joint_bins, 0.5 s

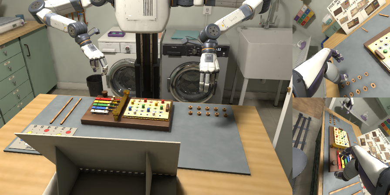R joints 3 78 -33 144 57 -46 3, 309 -194 1018, 0 1 -100, 54 84 0, 50, tips 15 14 124, 24 79 125, 6 79 125, -10 40 66, -21 39 59. L joints 87 78 -113 129 35 -53 71, 452 303 1023, 0 0 -100, -100 3 0, 50, tips 15 -14 124, 24 -80 126, 6 -79 125, -10 -40 66, -21 -39 60. Torso joints 841. Base. Camera 1418 181 1490, -87 -11 -48, -12 99 -2

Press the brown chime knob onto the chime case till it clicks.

127 129 131 129 131 127 128 132 128 128 128 128 128 128 128 128 128 128 128 128 128 128 128 132 129 127 129 130 127 127 133 128 128 128 128 128 128 128 128 128 128 128 128 128 128 128 150 128 128 128
